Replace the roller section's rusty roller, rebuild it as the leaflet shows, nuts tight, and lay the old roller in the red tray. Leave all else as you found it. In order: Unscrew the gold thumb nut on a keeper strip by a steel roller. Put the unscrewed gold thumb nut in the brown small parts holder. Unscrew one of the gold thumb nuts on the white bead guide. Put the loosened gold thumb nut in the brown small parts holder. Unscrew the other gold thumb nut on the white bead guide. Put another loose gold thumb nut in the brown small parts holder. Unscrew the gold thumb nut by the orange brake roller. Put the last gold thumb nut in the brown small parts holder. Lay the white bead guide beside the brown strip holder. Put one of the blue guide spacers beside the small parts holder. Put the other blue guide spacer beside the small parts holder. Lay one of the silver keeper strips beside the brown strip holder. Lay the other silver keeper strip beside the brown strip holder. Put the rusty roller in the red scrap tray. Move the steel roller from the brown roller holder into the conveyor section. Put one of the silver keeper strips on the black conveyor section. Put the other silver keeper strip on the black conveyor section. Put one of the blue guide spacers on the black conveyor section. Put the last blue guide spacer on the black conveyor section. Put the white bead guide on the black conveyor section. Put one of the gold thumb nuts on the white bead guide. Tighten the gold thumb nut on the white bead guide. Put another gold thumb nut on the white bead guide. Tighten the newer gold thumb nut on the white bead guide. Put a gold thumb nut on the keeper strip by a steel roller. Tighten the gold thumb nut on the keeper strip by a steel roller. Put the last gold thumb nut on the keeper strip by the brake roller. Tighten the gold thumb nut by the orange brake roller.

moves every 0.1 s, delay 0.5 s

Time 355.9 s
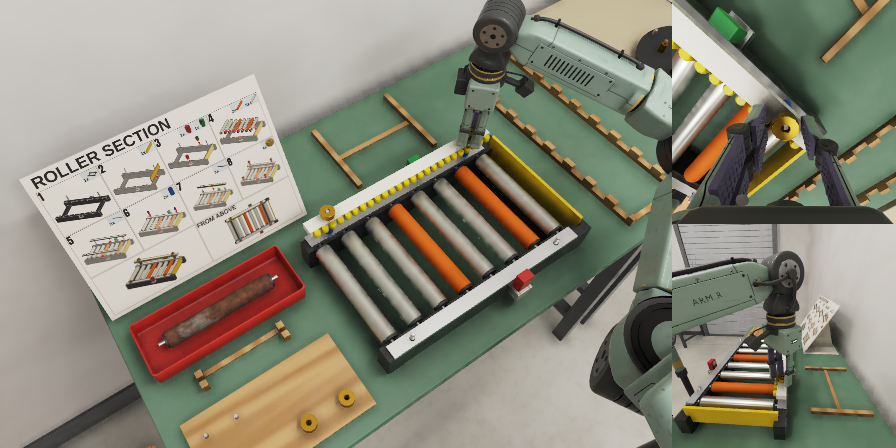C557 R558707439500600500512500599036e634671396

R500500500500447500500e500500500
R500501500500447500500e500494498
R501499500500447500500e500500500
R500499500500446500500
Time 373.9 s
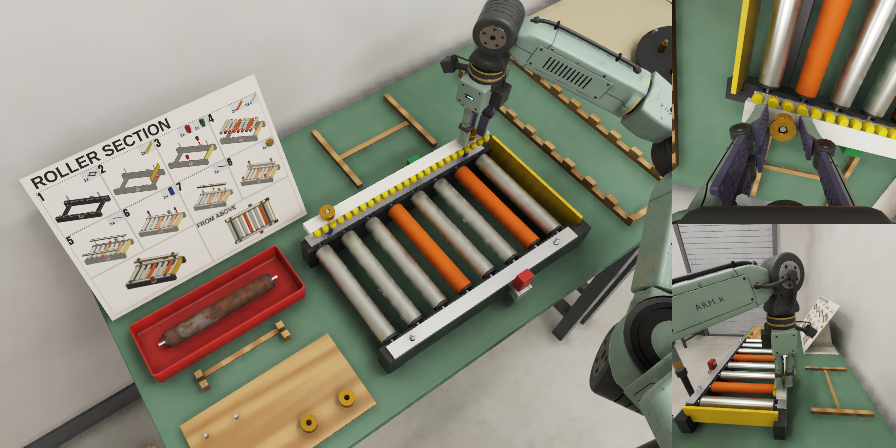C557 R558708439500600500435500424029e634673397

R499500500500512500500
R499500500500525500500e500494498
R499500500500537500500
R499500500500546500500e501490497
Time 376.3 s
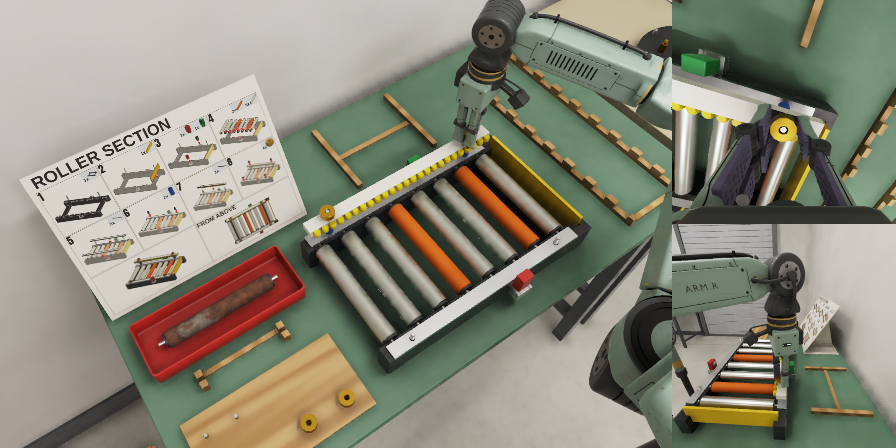C557 R558708440500600500570500572026e634660392

R499500498500550500500
R499500498500550501500e501503501
R499500498500549501500
R498500498500549501500
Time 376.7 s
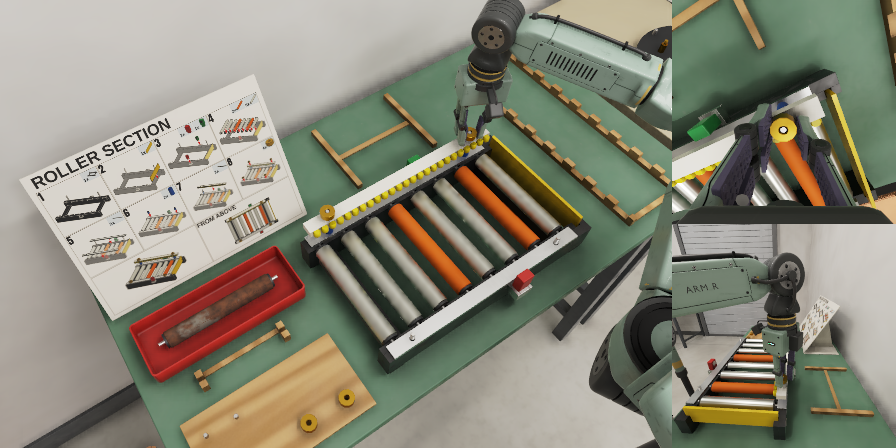C557 R559708440500600501600500503026e634660392

R498500499500550501500e500503501
R498500499500548501500
R499500500500542500500
R500500499500531500500
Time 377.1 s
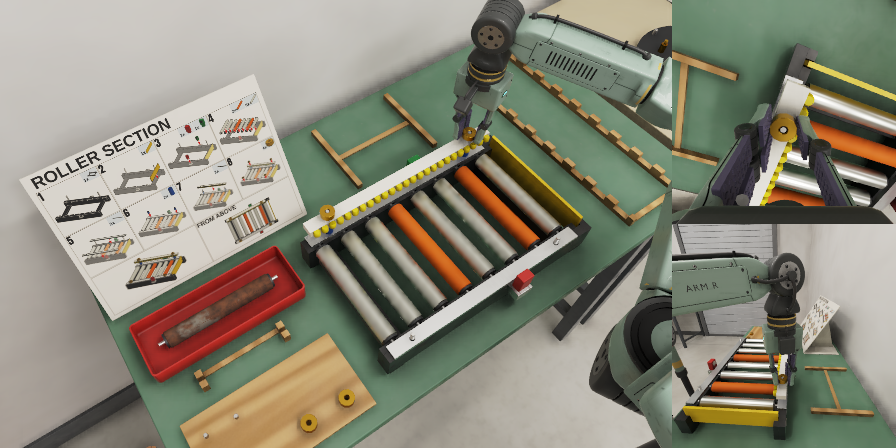C557 R559708440501600501574500433026e634660392

R501499499500518500500
R501499499500507500500
hold
hold
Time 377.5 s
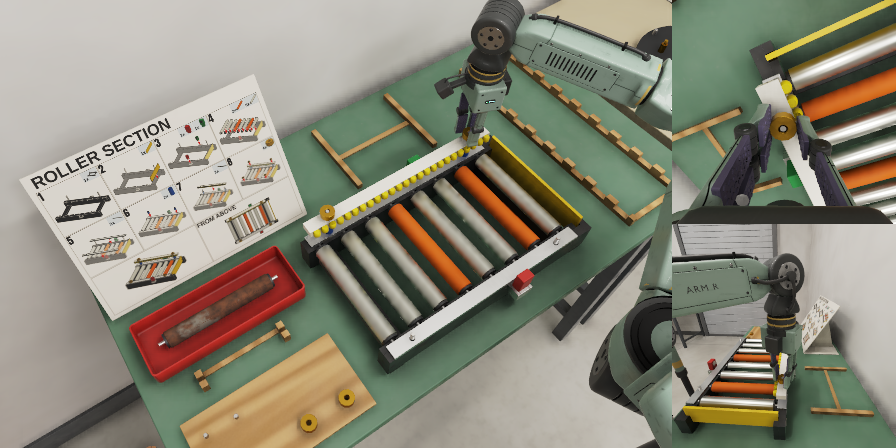C557 R558708439500600500510500401026e634660392

R501499498500502500514
R501499498500501500512
hold
R500499500
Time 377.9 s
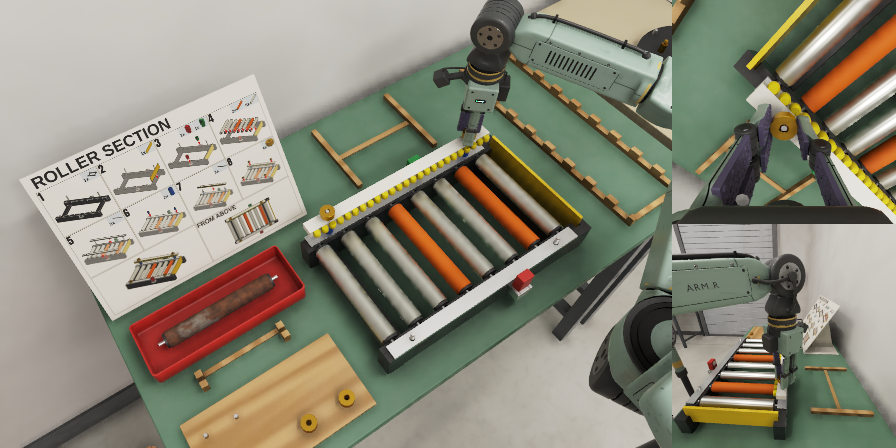C557 R558708439500600500482500402026e634659392

hold
hold
R500494500
R500484500
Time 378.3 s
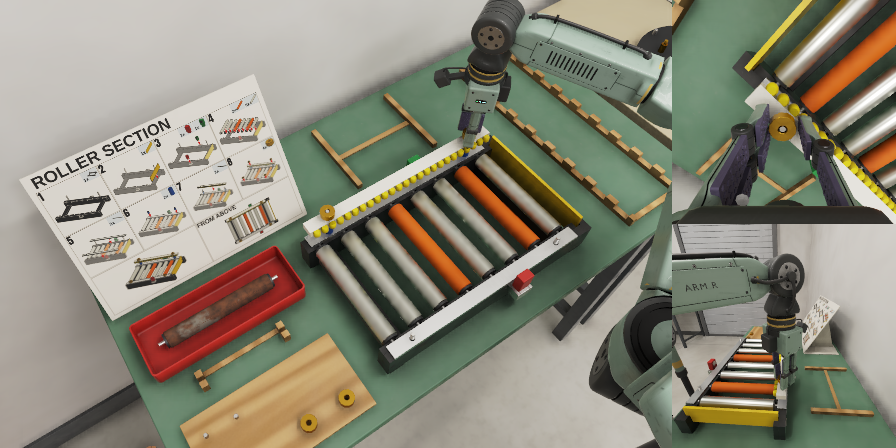C557 R558708439500600500482500402033e634659391

R496477493500494500500
R489476482500482500500e495489497
R483483473500471500500
R480493466500464499500
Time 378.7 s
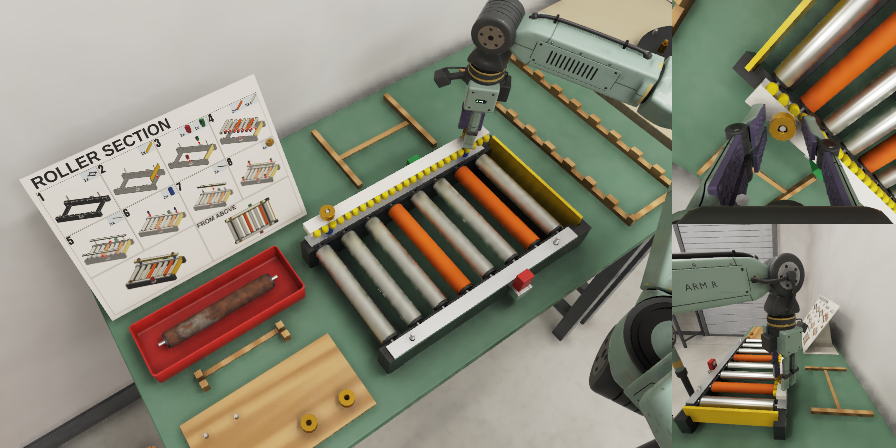C557 R558708439500600500481500402038e634659391

R479499463500460500500e495505504
R478500462499460500500
R478500461499460500500
R477500463500460500500e487507509
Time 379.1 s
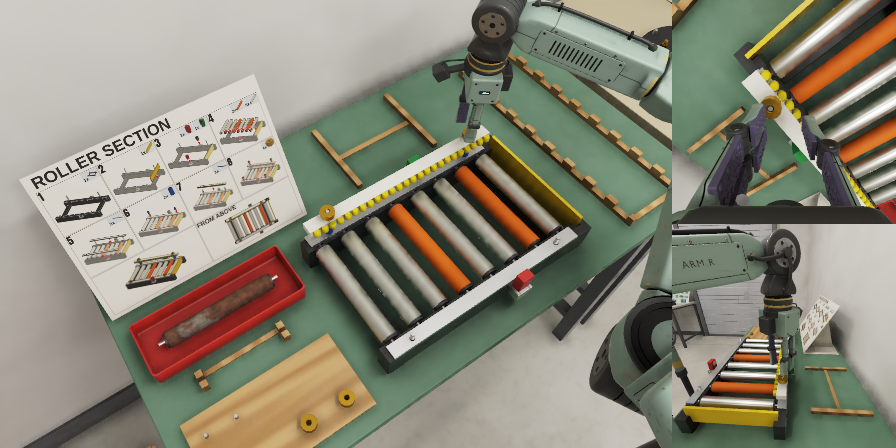C557 R555698434500600500499500400038e633655390

R477501462500459500500
R477501462499460500500
R477501463499460499500e478508510
R477501463499460499500
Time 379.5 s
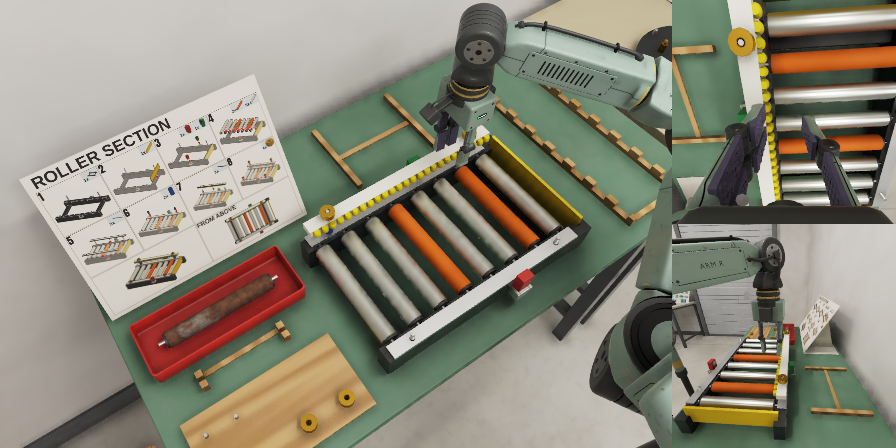C557 R546697417500600501556500417038e631657392

R478501460499460500500
R479502460499460500500e473507507
R480502460500460500500
R480503459500460500500
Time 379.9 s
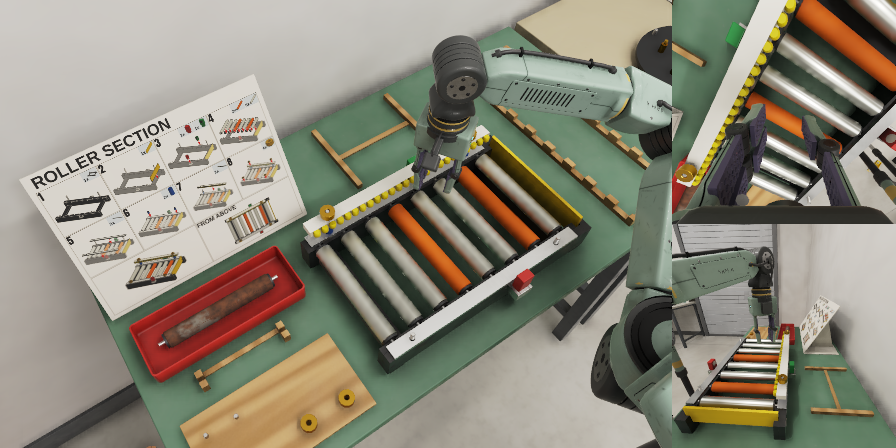C557 R536698400500600501594500466038e624661396

R481505460499460500500e471499501
R481506459499459500500e472493498
R482506458499460500500
R482507458499460500500
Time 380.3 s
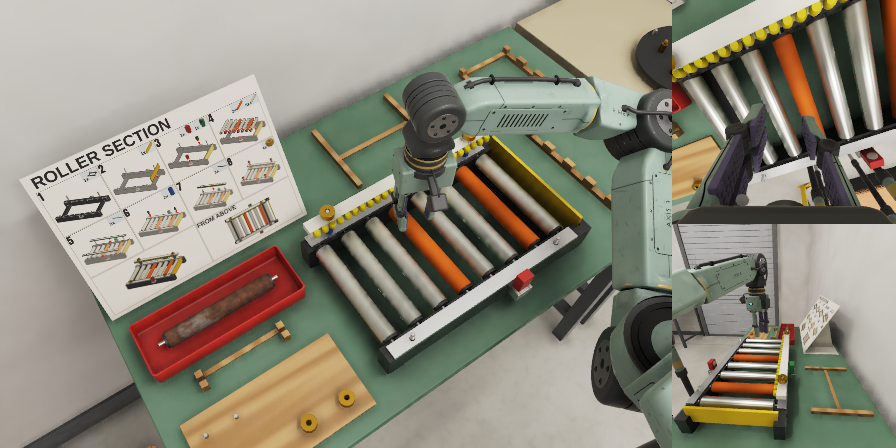C557 R526698383500600501596499528038e612664400

R482507459499460500500e460509498
R482506459500460500500e461504494
R482506458500460500500e465494489
R482507458499460500500e465495488
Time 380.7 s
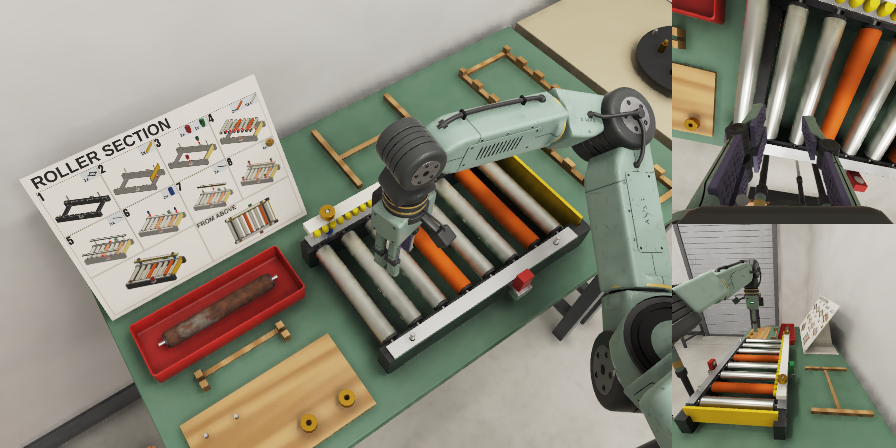C557 R518700365500600501562499578038e599664401

R482506458499460501500
R482507458499460501500
R483514462500460500500e460513485
R486523468500462500500e471508487
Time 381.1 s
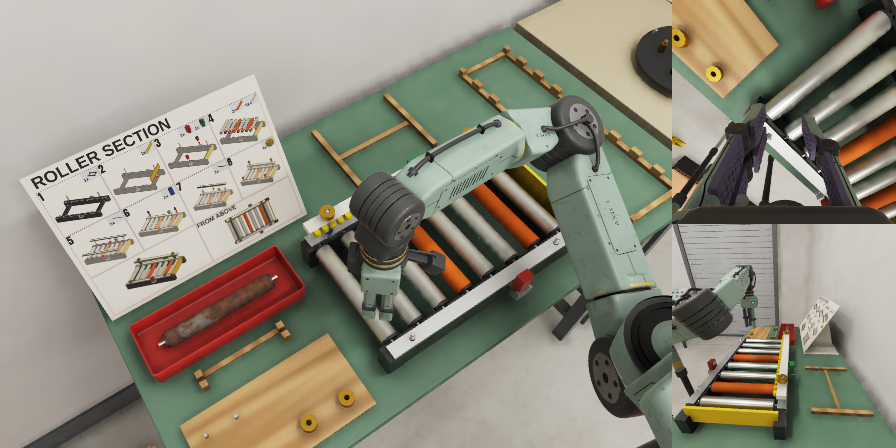C557 R511703348501600501512499599038e581667399

R490532476499467500500e482506492
R494541488499475501500
R498540497499482501500
R500530500500489500500e500516504
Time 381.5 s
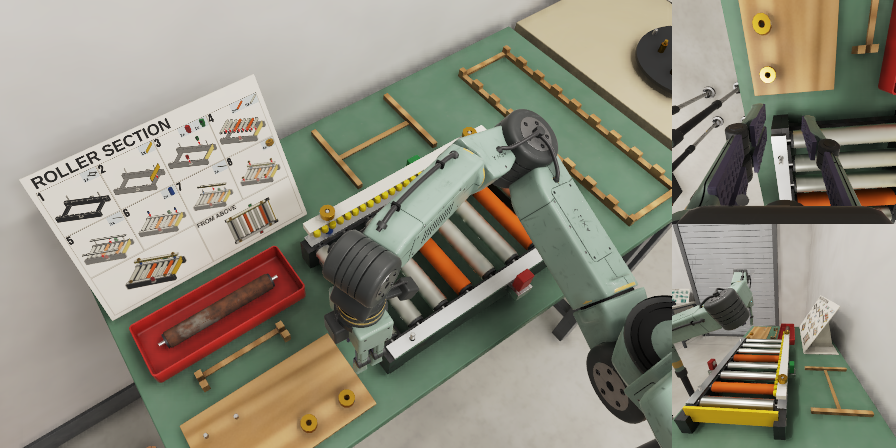C557 R502707327500600500446500584038e562668393

R500518500500494500500
hold
hold
R500500501500500501500
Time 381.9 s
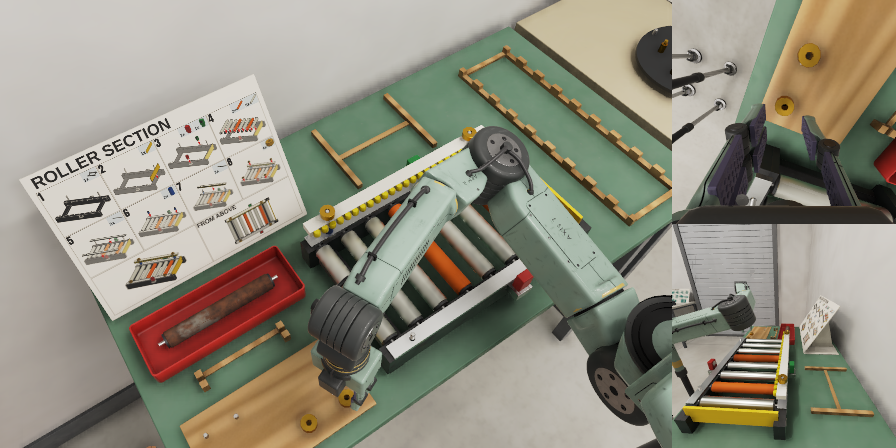C557 R498722319501600500414500551038e553673389

R500500500
hold
R500501500
R500503501
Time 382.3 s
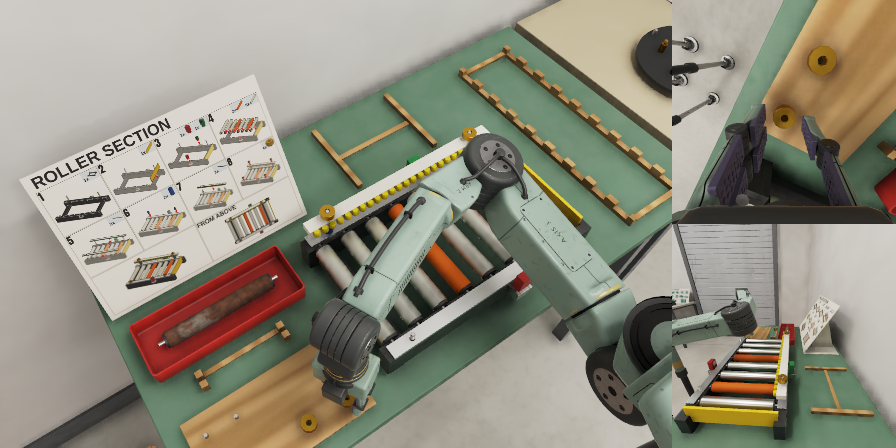C557 R498728319501600500410501544038e552678390

R500506501
R500508500500501500500
R500509500
R500509500500501500500
R500508500
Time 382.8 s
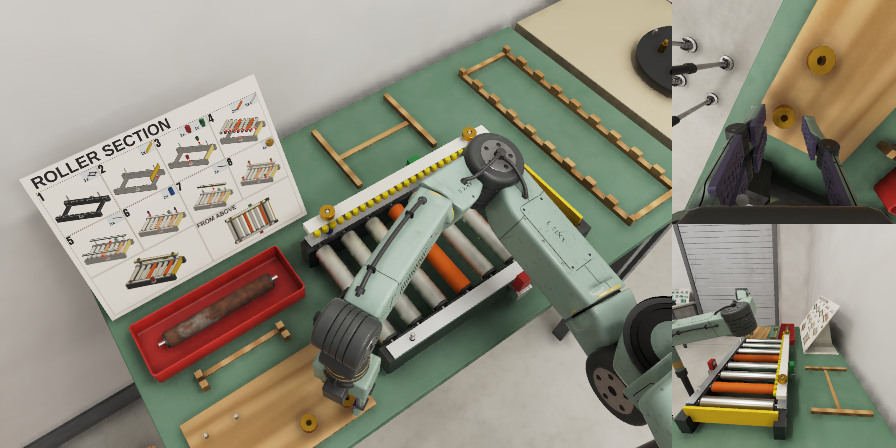C557 R498729319500600500410500544038e552678390

R500506500
R500503500
R500501500
hold
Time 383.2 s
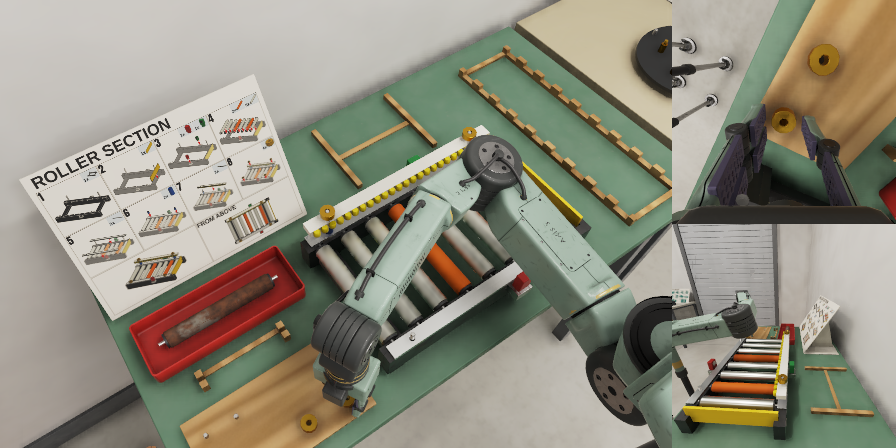C557 R498732319500600500411500545038e552680391

hold
R500500500500500500478
hold
hold
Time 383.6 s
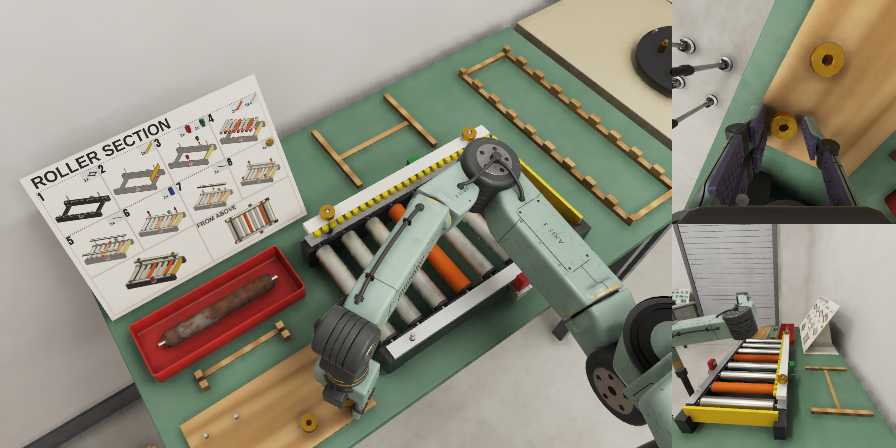C557 R498735319500600500411500545038e552681391

hold
hold
hold
hold
hold
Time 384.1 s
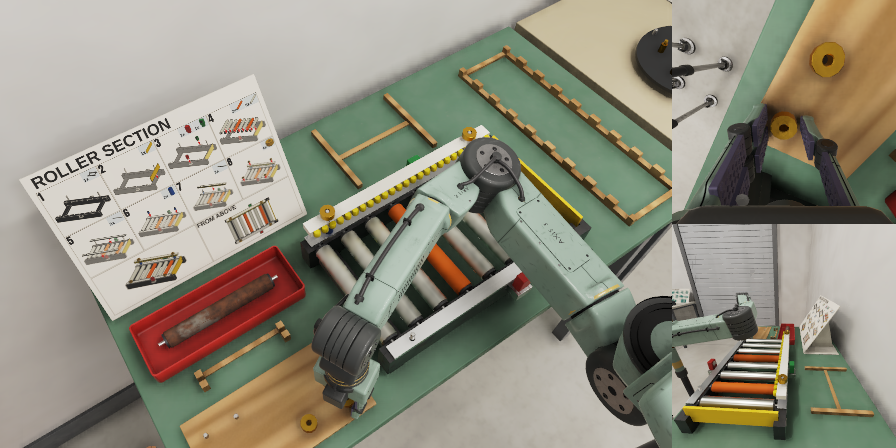C557 R498735319500600500411500545031e552681391

hold
hold
R500490500500494500500
R500479500500487500500
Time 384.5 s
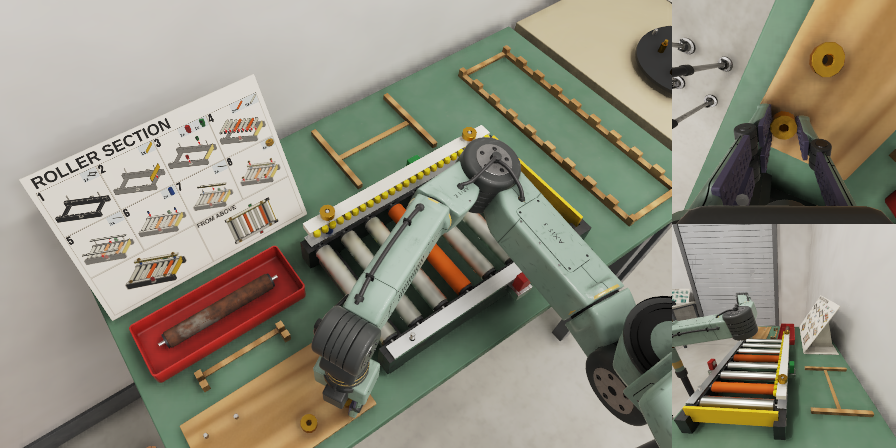C557 R498735319500600500411500545026e552681391

R500469500500480500500e499487497
R500463500500474500500
R504462503500468499500e505477497
R508467506500464499500e510478500
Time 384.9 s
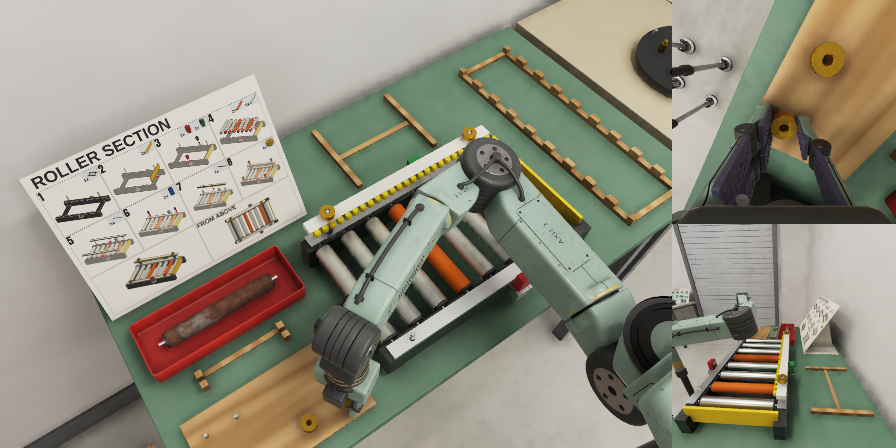C557 R498734319500600500410500544026e552681391

R513476510500462500500e517482504
R516485513500460500500e519492508
R519491515500458500500e523494510
R520495516500457500500e522499511
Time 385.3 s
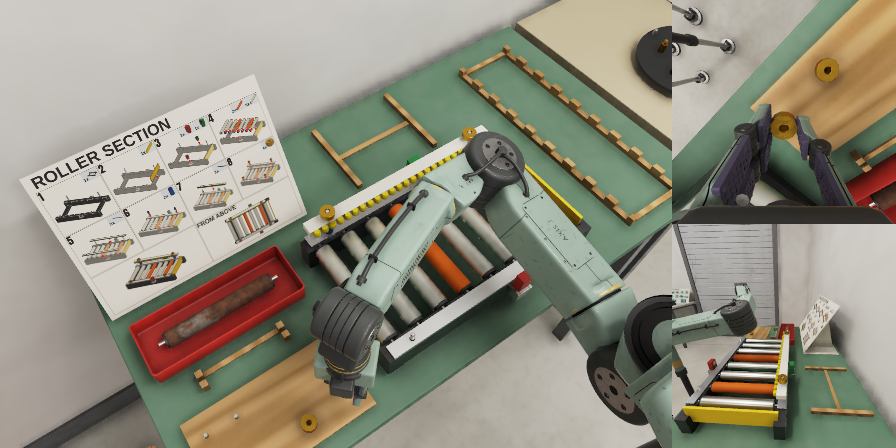C557 R498720319500600500401500511026e552677390

R520497516500459500500e524499510
R520498516500459499500e525499509
R520497515500459499500e526498508
R520497515500459500500e527496508
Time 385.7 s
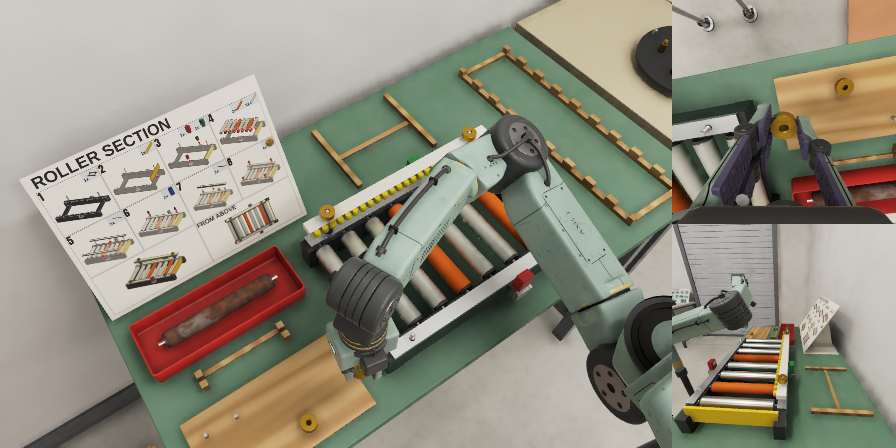C557 R505710324500600500412500453026e559669392

R520497515500459500500e526500508
R520498516500458500500e527500507
R518503515501459499500e521510507
R516508513501460499500e512522508
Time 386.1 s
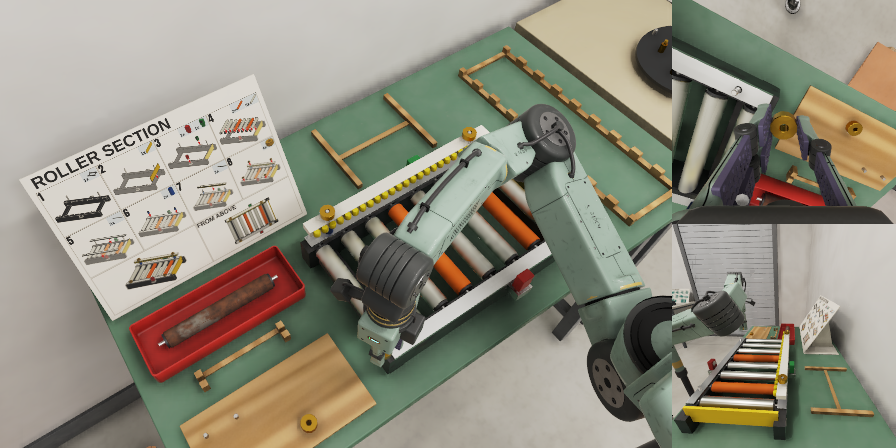C557 R514709331500600500458500409026e570669397

R510514507500469499500
R503516502500481500500
R500511499500491500500
hold
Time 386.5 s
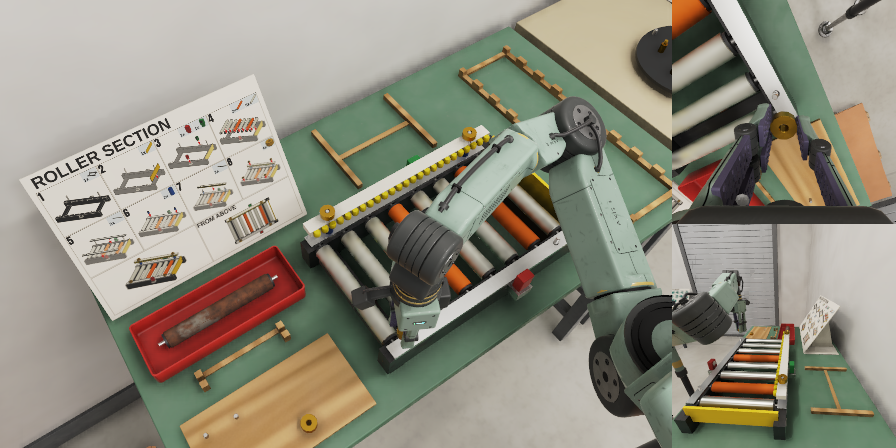C557 R522708338499600500518500402026e582669400

hold
hold
R500501500
R500504500
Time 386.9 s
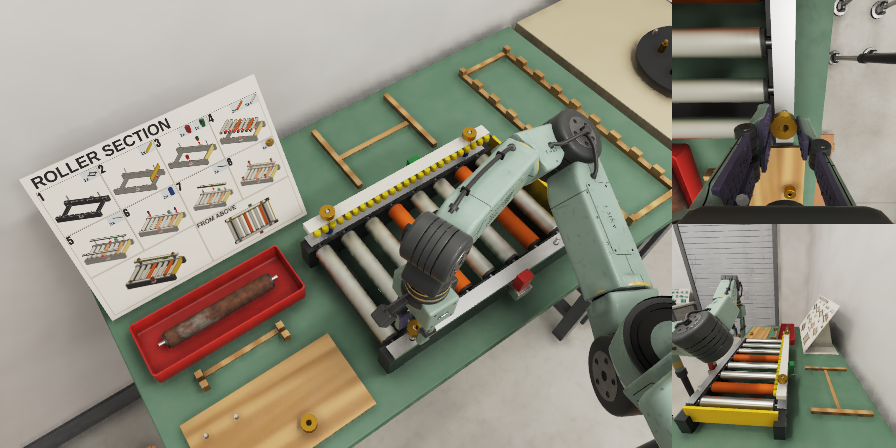C557 R526714341500600500555500417026e585679403

R500506500
R500506500e501499500
R500506500
R500507500
R500506500
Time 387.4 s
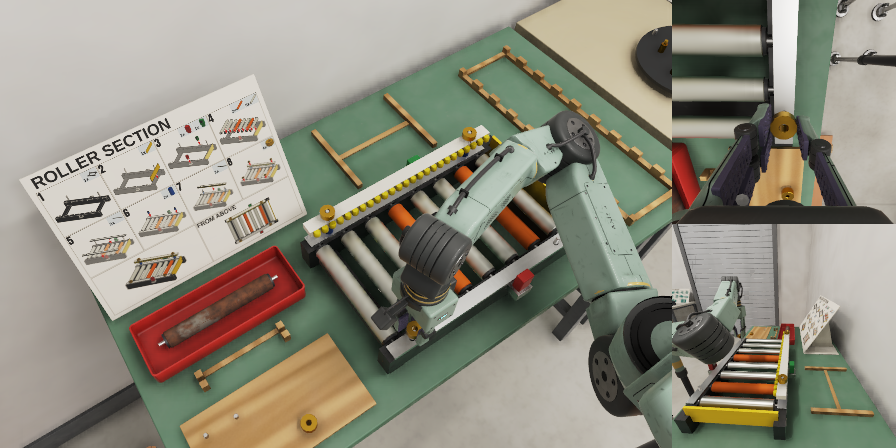C557 R526715341500600500556500417026e585680404

R500503500
hold
hold
R500501500501512500500
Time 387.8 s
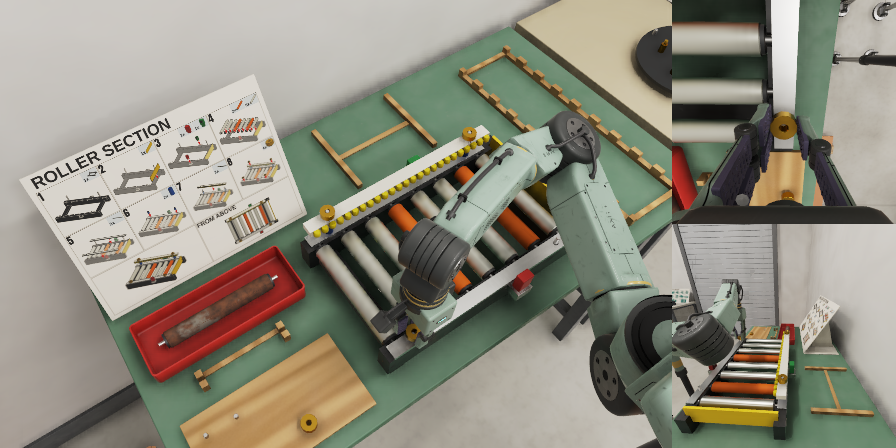C557 R526717340500600500556500417026e585680404

R500501500501525500500e506487499
R500501501500537500500
R500501501500545500500e511477496
R501501501500550500500
R501501501500550500500e511474494
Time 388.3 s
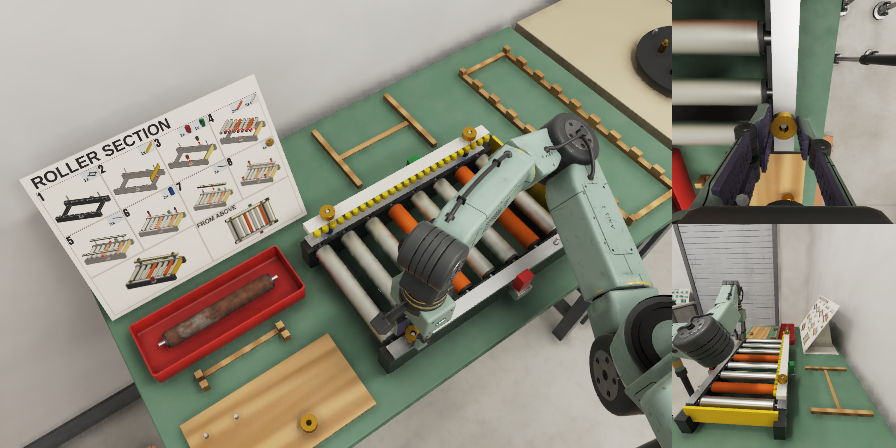C557 R525718340500600500556500417026e585681404

R501501500500552499500
R501501500500551499500e506483494
R501501500500549500500e504491496
R501501500500550500500e500501500
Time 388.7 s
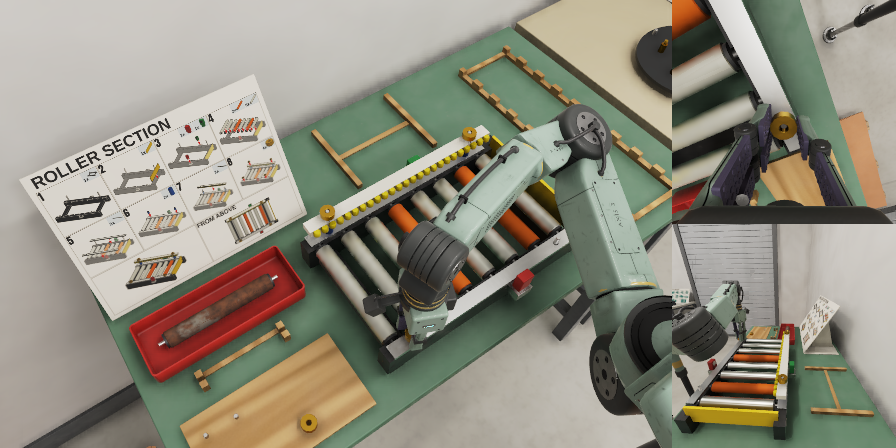C557 R525719340500600500507500400026e589674403

R501501500500550499500
R501501500500551500500e500499499
R501501500500552500500e500500500
R501501500500550499500e499501500
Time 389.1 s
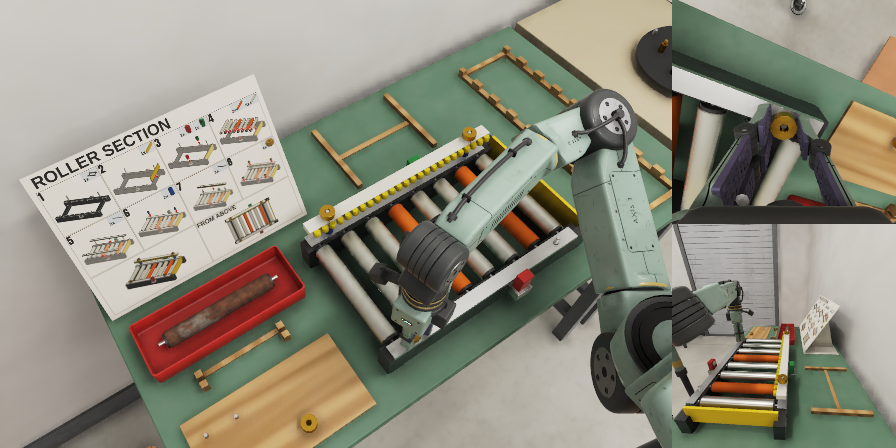C557 R525719341500600500436500423026e593664401

R501501500500550500500e499503501
R501501500500550500500e501501500
R501501500500549500500e499503501
R501501500500550500500
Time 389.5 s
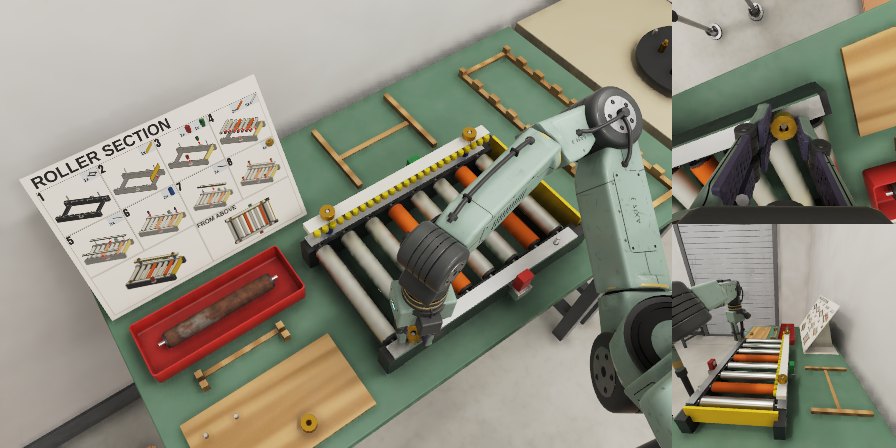C557 R525719341500600500401500489026e593663400

R500501500500550500500e501498500
R500501500500551500500e500500500
R500501500500550500500e500502501
R500501500500550500500e499504502
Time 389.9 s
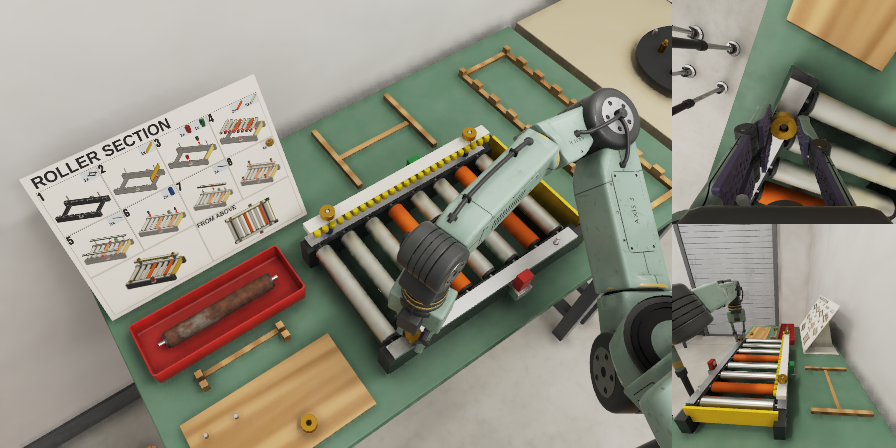C557 R525719341500600500420500560026e593663400

R500501500500551500500e501500501
R500501500500550500500e500502501
R500501500500550500500e500502501
R500501500500550500500e500502501
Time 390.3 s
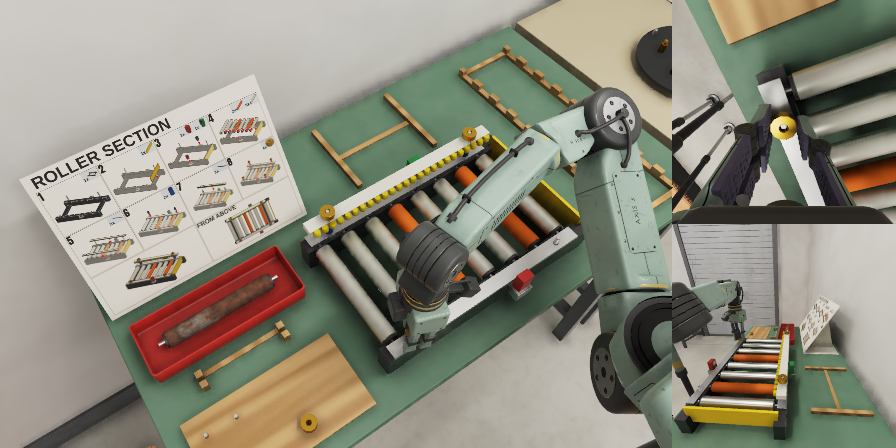C557 R525719341500600500484500599026e593663400

R500501500500549500500e502497499
R500501500500550500500e501498499
R500501500501551500500e502496499
R500501500501548500500e501499500
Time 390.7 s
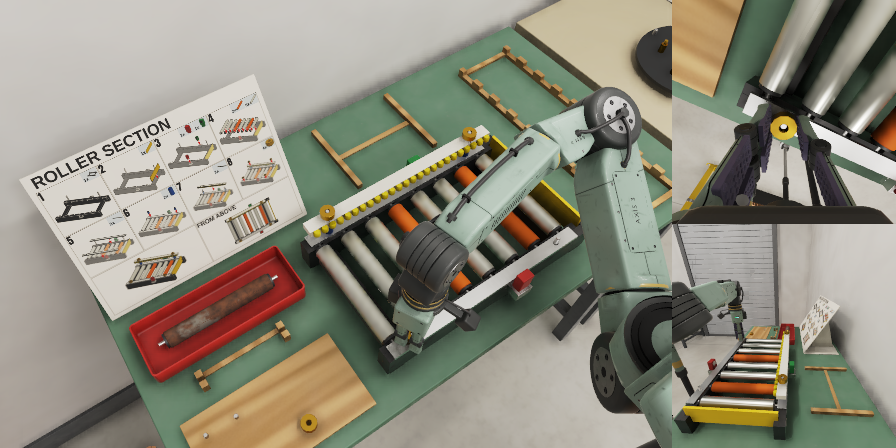C557 R525719341500600500557500582026e593664400

R500501500500541500500
R500501500500530500500
R500501500500516500500
hold
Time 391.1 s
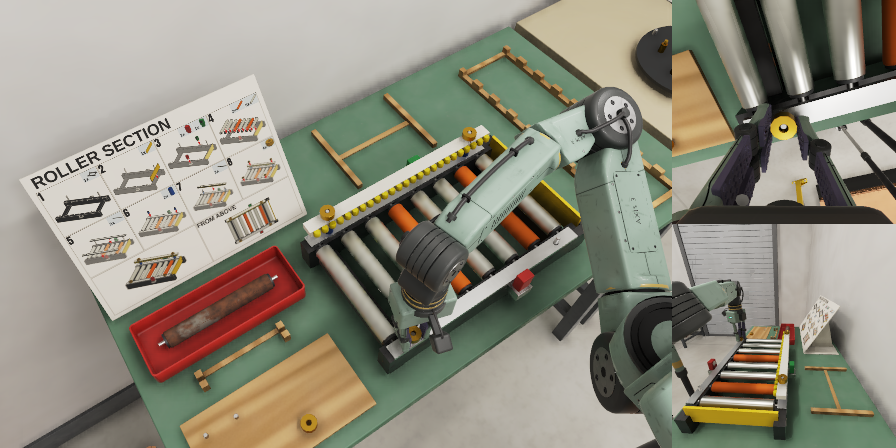C557 R525719340500600500598500520026e593663400

R500501501500501500500
hold
R500501500501500500515
R500501500500499500510
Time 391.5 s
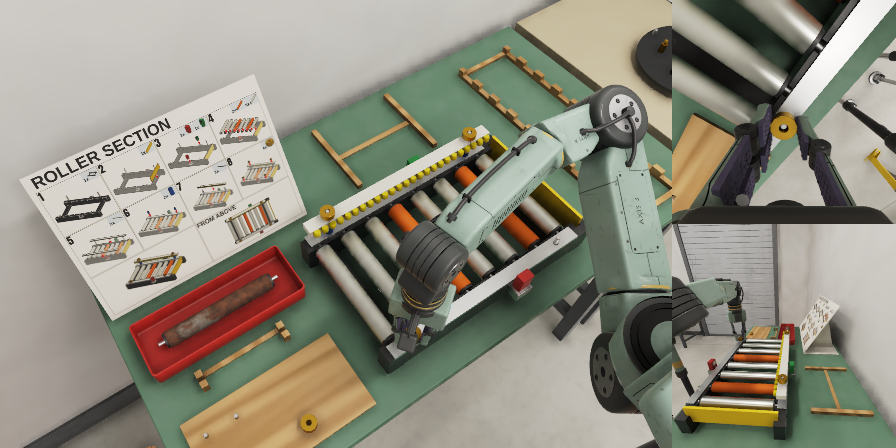C557 R525719340500600500592500460026e594660399

R500501500500499500500
hold
R500500500500498500500
R500500500500487500500
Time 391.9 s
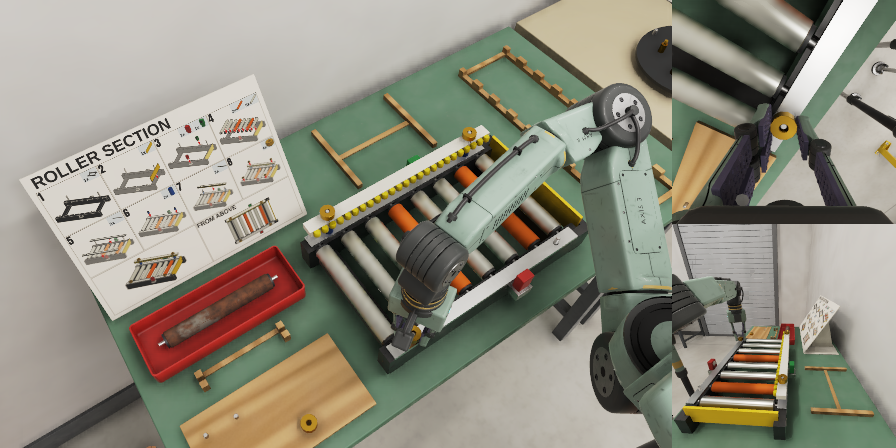C557 R525719340500600500590500456026e595660399

R500499500500474500500
R500500500500462500500
R500500500500451500500
R500500500500448500500
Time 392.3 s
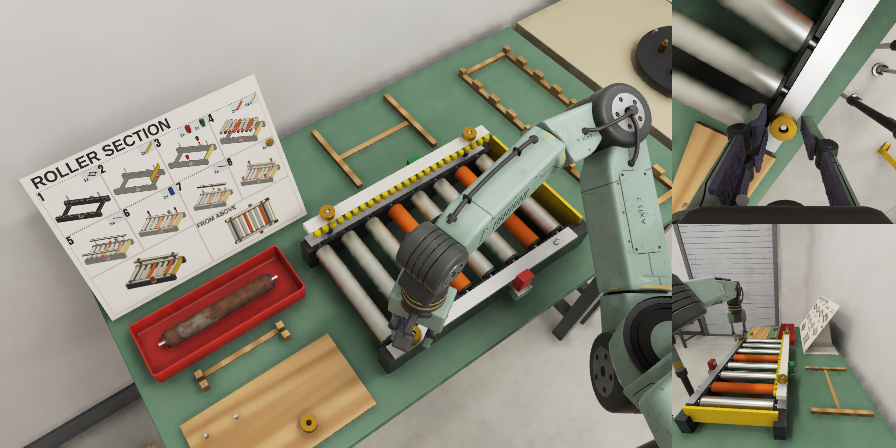C557 R526719340500600500590500456036e595659399

R500500500500446500500e490520505
R500500500500446500500e496506502
R500500500500446500500e500497499
R500501500501447500500e499500499
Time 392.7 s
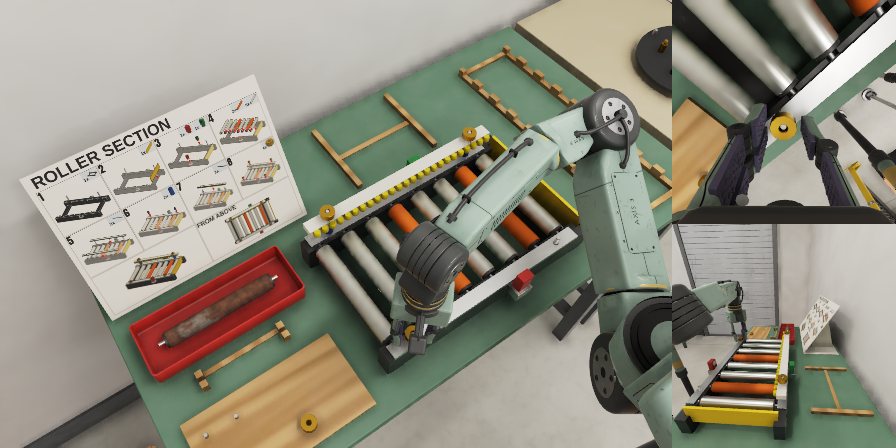C557 R526719340500600500600500491036e592666401

R500500500500446500500e500497499
R500500500500447500500e498502500
R500500501500446500500e499500500
R500500500500446500500e499501500
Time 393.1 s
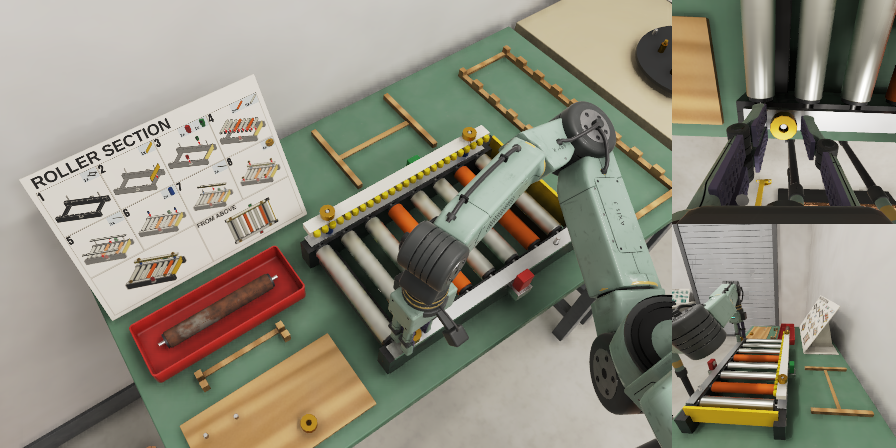C557 R525719340500600500575500566036e589674403

R500499500500447500500e500499499
R500500500500447500500e501497499
R500500500500447500500e499500500
R500500500500446500500e500497499
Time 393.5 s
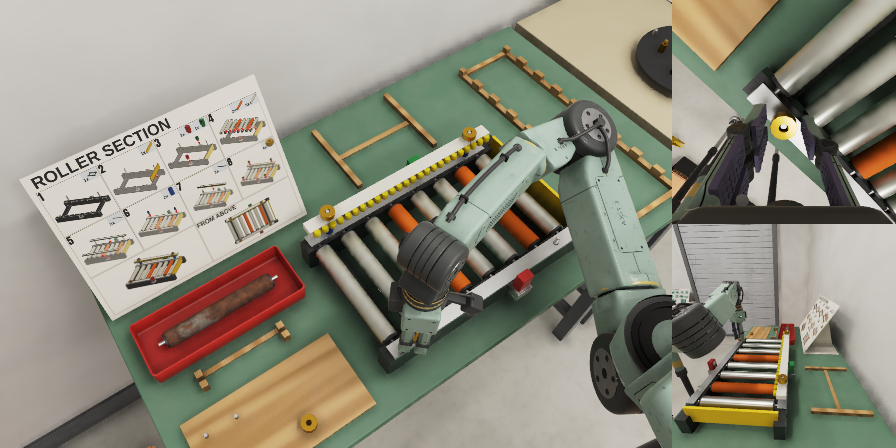C557 R526719341500600500504500600036e589674403

R500500500500446500500e498503500
R500500500500447500500e499501500
R500500500500447500500e500501500
R500500500500446500500e501499499
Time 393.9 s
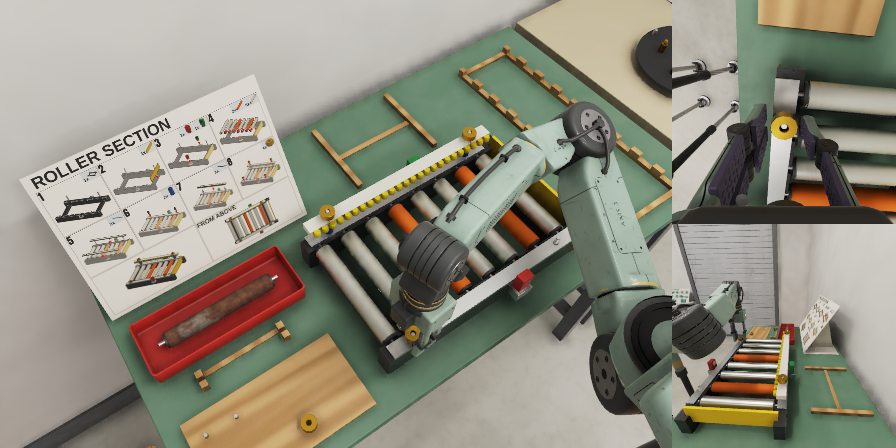C557 R526719341500600500430500571036e589674403

R500500500500446500500e501497499
R500499500500447500500e500500500
R500500500500447500500e501498500
R500500500500446500500e498503501
